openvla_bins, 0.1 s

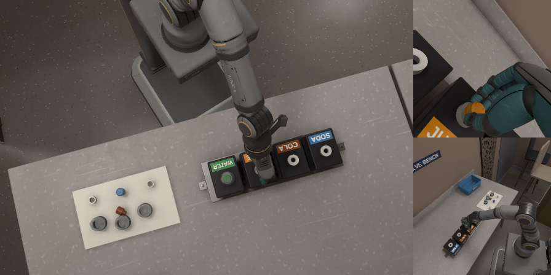R 150 85 1005, 0 13 99, 28 95 -13, 13, tips 13 25 104, 18 50 105, 3 51 105. Base. Camera 1094, 0 -14 -99

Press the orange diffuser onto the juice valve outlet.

128 128 128 128 128 128 37 128 123 129 128 131 129 128 130 129 128 128 128
